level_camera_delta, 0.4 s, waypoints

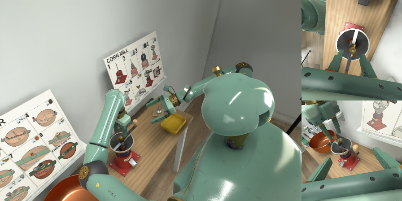R 3 657 652, -87 47 -18, -20 0 98, 110. L -142 685 551, 0 100 0, -83 0 56, 44. Base. Camera 954, 0 66 75, 100 0 0

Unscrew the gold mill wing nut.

R500500500 L500504501500500500510 B500500500
